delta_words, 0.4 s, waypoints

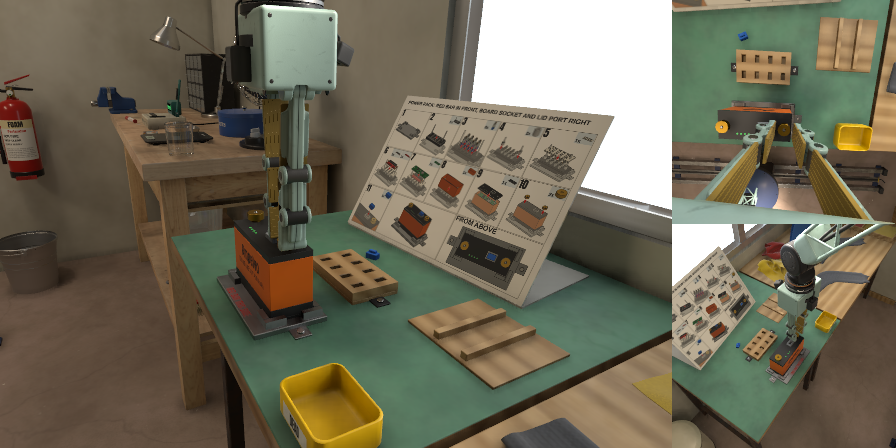R -58 190 522, 0 100 -1, 40 -1 -92, 34. Camera 325, 1 34 94, 100 -2 0

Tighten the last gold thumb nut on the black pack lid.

R down 1 tipaway 0
